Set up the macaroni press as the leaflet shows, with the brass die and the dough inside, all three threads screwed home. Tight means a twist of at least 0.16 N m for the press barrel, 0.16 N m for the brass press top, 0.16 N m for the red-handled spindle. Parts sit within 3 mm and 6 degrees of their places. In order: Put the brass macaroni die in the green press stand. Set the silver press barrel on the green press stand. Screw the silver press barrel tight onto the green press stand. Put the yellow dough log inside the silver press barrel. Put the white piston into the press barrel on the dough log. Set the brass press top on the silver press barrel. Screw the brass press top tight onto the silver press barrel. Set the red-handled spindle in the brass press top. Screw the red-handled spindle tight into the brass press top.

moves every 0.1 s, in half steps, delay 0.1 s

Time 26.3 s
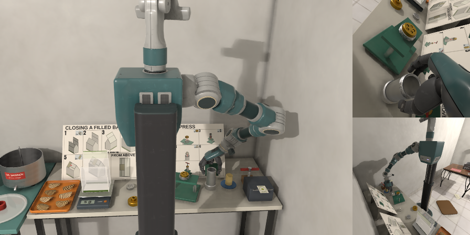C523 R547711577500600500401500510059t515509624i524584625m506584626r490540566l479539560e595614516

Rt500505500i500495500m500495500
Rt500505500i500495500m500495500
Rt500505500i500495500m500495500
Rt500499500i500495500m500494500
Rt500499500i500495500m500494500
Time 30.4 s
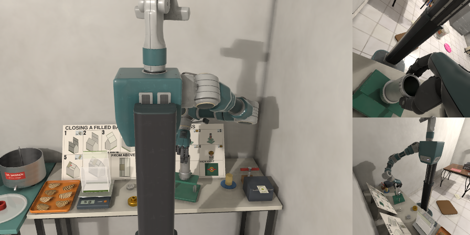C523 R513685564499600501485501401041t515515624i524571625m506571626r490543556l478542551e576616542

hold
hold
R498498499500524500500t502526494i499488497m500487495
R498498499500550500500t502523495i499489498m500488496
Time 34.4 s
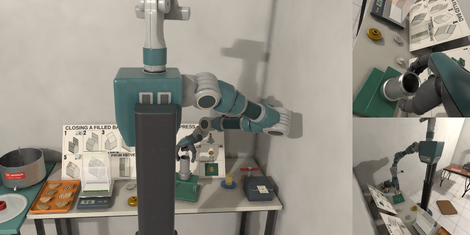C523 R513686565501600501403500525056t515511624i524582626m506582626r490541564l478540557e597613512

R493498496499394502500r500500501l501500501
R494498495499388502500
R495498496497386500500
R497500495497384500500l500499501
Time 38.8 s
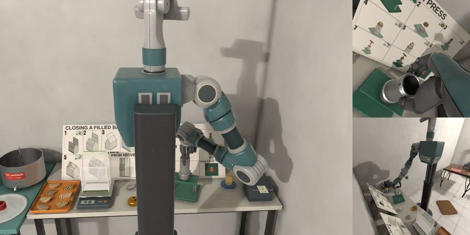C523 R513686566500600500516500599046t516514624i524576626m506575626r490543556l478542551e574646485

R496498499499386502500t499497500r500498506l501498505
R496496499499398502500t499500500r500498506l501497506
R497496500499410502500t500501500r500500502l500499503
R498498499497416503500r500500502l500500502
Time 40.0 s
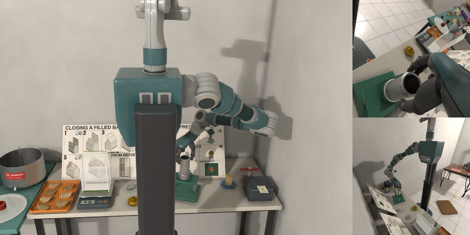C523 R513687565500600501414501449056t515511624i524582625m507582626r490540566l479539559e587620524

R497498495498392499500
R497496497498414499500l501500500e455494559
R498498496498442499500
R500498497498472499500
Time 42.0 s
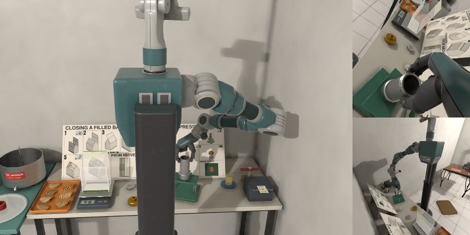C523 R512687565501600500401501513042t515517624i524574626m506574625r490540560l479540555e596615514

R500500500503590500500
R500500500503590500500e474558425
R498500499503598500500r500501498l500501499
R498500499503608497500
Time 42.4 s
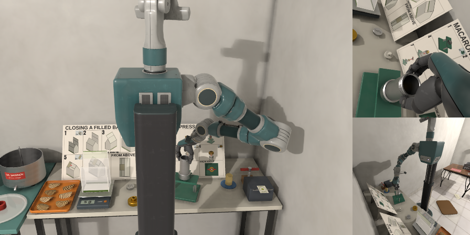C523 R513686565500600500430500572042t515517624i524574626m506573625r490541558l479540553e593626497

R498500499503614497500
R498500499503614497500r499501499l500501499
R500500497503598497500
R500498497501572498500
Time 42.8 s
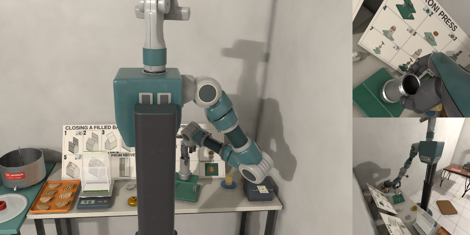C523 R513686565500600500505500600042t515517624i524574626m506573625r490542556l478541552e571648481

R498498499500540497500
R498500499500516497500
hold
hold
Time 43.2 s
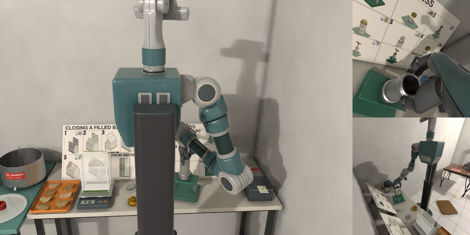C523 R513686565500600500539500592042t515517624i524574626m506573625r490542556l478542551e557655479

R497498500500496500500t500513498i499493499m500495499r500501500
R497500500500490500500t500505500i500497500m500498500
R498500499500474500500t500499500i500501500m500501500r500499500e542482507
R497500500498454499500r500499500
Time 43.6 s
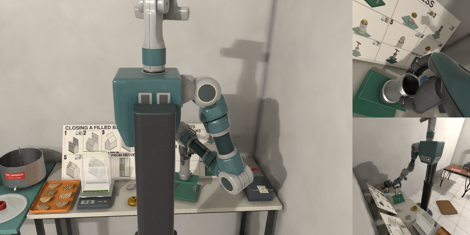C523 R513686566500600500537500593042t516516624i524574626m506573625r490543556l478542551e557655479

R497500500498424499500t499499500i500502500m500502500
R494500500499398502500t499499500i500502500m500503500
R494500500499386502500t499496500i500505500m500505500e638388563
R494498500499384502500t500496500i500506500m500506500r500498503l500499501
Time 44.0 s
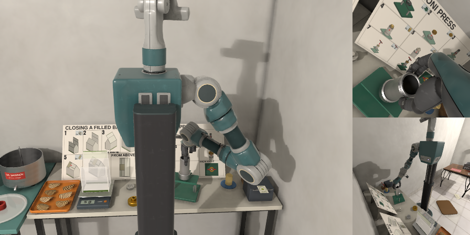C523 R513687566501600500487500599047t516514625i524576626m506576625r490542556l478542551e577644484

R496498499497394503500t500498500r500499506l501498505
R497496497497406503500r500499504l500499504
R497496497497410503500m500501500r500500502l500499502
R497498497497410503500r500501504l500500502e509466557
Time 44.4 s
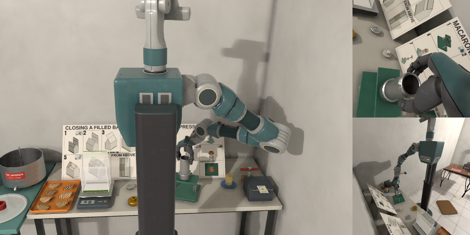C523 R513687565502600500421501562056t516511625i524582626m506581625r490540561l478540555e595623501

R497498497497410503500
R495498496497402503500
R495496496499392502500r500500502l500500502
R494498495496384502500
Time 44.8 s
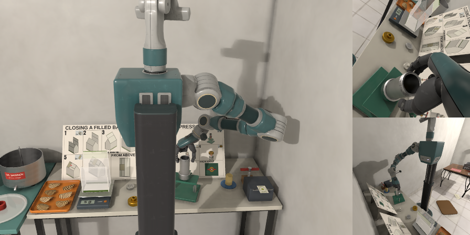C523 R513687565501600501400502499056t515511625i524582626m506582625r490541564l478540557e593620513

R494498495496382502500r500499501
R495496496497384500500l501500501
R497496495497386500500
R498498496497402500500
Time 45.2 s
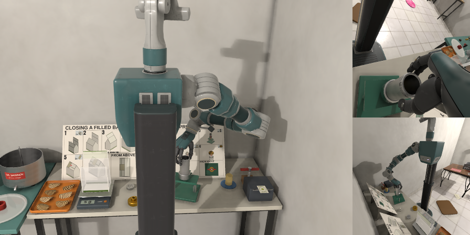C523 R513687565500600501435501424056t515511625i524582626m506582625r490540566l478540559e582624529

R498498496497426500500l500499501
R498498496498458499500
R498498496498484499500
hold
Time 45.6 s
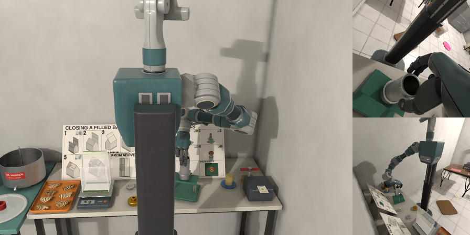C523 R513687564500600500484500401056t515511625i524582626m506582625r490540566l478539560e573625538

hold
R498500499501504498500t500502500i499499500m500498500
R498500499501510498500t500507500i499493500m500493500
R497500497500526500500t500512500i500489500m500488500
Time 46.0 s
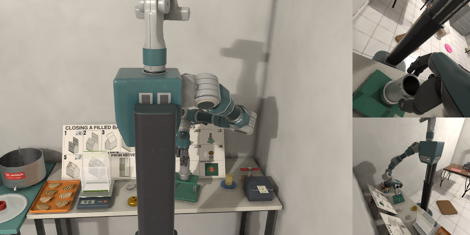C523 R513687564501600500484500401055t515511625i524582626m506581625r490540566l478539560e573625538

R497498497502544501500t499511500i500488499m500488500
R500500497502574501500t500498499i500487499m500495500
R498500499503600500500t501505499i499497499m500498499l501500499
R499500502503612500500t502513498i499497499m500496498r500500497l501501498e561484429
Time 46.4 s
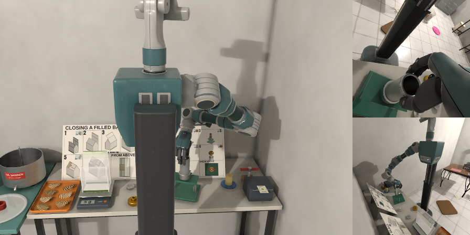C523 R512687564500600501461501408043t514515625i524573626m507573626r490540566l478539560e578625532

R502500504503616500500t503519497i499496498m500494497l501500497
R502500504503616500500t503516498i499494499r500500497l501500497
R500500503503614500500i499492499m499492498r500500497
R499498502504606501500t501513498r500500497l501500497e537484429
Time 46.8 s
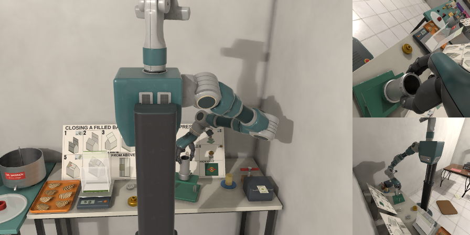C523 R512687565501600500403501476042t515518624i525574625m507575625r490540563l479539557e590621517

R500498500504596501500i498491498r500500497e515514421
R500498500503592500500e497536418
R500500500503592500500r500501497l500500498
R500500500503594500500e463562421
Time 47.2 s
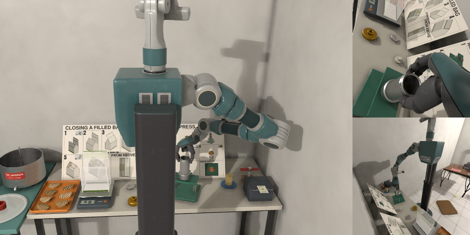C523 R513687565500600500412500547041t516517624i524574625m506574625r490540560l480539554e594624501

R500500500501602498500
R500500500503610497500r499501499l500501499
R500500500503616497500
R501500498503612497500
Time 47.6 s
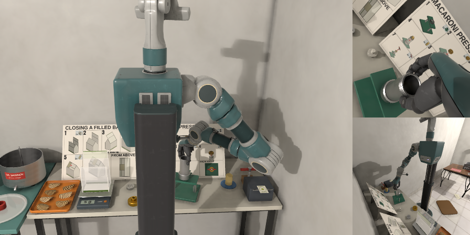C523 R513687565499600500467500595041t516517624i524574625m506573625r490541557l479539552e580641484

R500498497503592497500t499514498m501493498r500501499l500501499
R500498497500566497500
R500498497500536497500
hold
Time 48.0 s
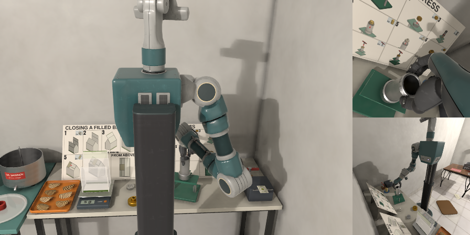C523 R513687566499600500534500594041t515517624i524574625m506573625r490542556l478541551e553656475

hold
hold
R497498497500500500500
hold
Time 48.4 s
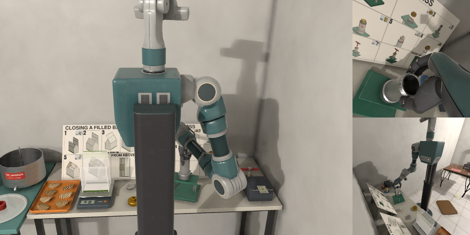C523 R513687566500600500540500592042t515517624i524574625m507573625r490542556l478541551e550657475

hold
hold
R500498497501494498500t500508499i499495500m500496499r500501500
R498498499501488498500t500501500i500499500m500499500r500501500
R498500499500474500500t500499500i500501500m500501500r500499500
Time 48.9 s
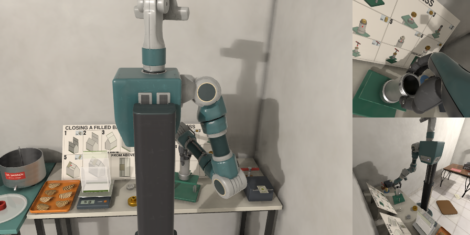C523 R513687566500600501538499592042t516516624i524574626m507573626r490542556l478541551e551657475

R498500499500456500500t499499500i500501500m500502500r500499500
R497500500500424500500t499499500i500502500m500502500
R494500500497396500500t499498500i500502500m500503500
R494498500497384500500t499495500i500506500m500507500r500499502l500499501
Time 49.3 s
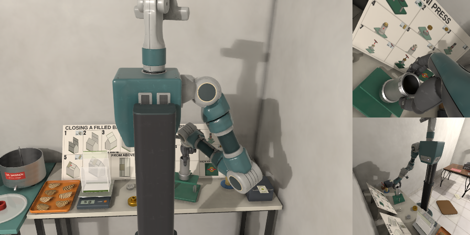C523 R513687566501600501498499600047t516514625i524577626m507576626r490542556l478541551e564652476

R494498500497384503500t499497500i499505500r500499504l500499503
R496498499497394503500l501499506
R497496500497402503500r500500506
R497496497497406503500l500500504
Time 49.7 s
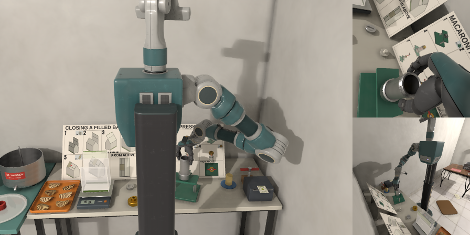C523 R513687565502600500426501568056t515511625i524582626m507582626r490541560l479539556e590631493

R498498499500408503500t500501500r500500504l500500502
R498498496499406502500l500500502
R497498495497398503500
R494498495497388503500r500500501
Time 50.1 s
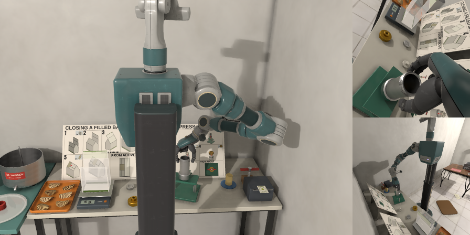C523 R513687565502600501400502505055t515512625i523582626m507582626r490540565l479539559e593622508

R494498495496384502500
R495496496496382502500
R497496495497382500500
R497498495497388500500
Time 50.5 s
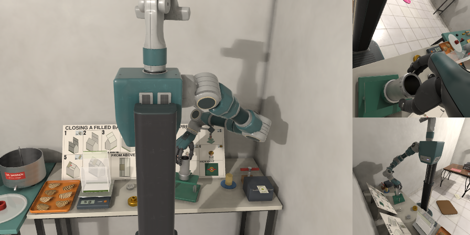C523 R513687565500600501430501429055t515512625i523582626m507582626r490540566l479539559e583626524

R498498496497408500500
R500496497497432500500
R500498497498462499500
hold
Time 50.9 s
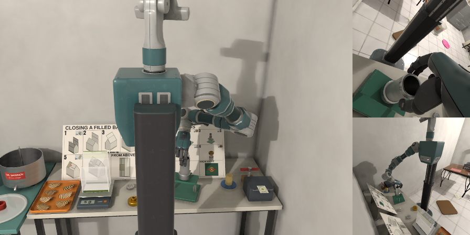C523 R513687564500600500483500401055t515512625i523582626m507582626r490540566l479539559e573627536

hold
hold
R496498499500504500500t500503500i500497500m500497500
R496498499500510500500t500508500i500492500m500491500
R497498497500526500500t500512500i500488500m500487500
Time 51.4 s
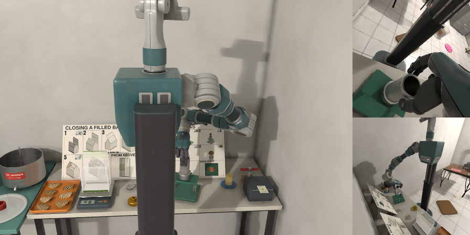C523 R513687564500600500484500401054t515512625i523581626m507582626r490540566l479539559e572627537

R498500496500544500500t500503500i500487500m500487500
R498500496502574501500t501501499i500498499m500497499
R500500500503600500500t502508499i499498499r500500499
R502500501501612498500t502516498i499497499m499497498r500500497l500500497
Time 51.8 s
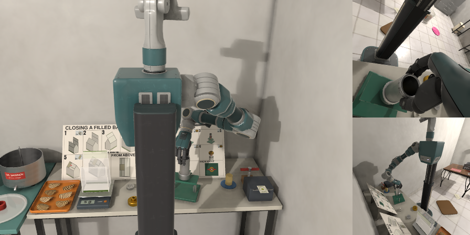C523 R512687564500600500453500412043t514513625i524572626m507572626r490540566l479539559e577627531

R502500501501616498500t503518498i499493499m499494498l501500497
R500500500503616500500t503516498r500500497
R500500500503614500500i499490498m500491497r500500497l501501498
R500500500503608500500l500500498
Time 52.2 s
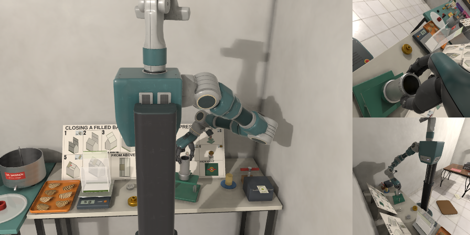C523 R512687565501600500403501476042t514517625i524574626m506574626r490540563l479539557e589625515

R500500500503600500500r500500497l500500498e520500428
R501500498503596500500t503516497i499491498m500492498l500500498e501526422
R500500497503596500500t502516497r500501497l500501498
R498500496504598498500e454568416
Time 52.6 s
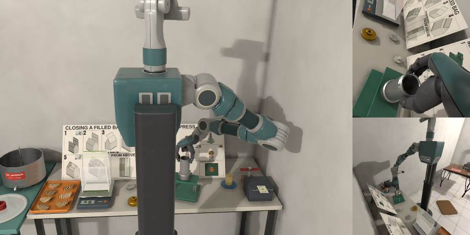C523 R512687565500600499413500549041t515517625i524574626m506573625r490540559l479540554e593625500

R497500497503606497500r499501498l500501498
R498500496501614498500
R500500497503616497500
R498500496503610497500r500501499l500501499
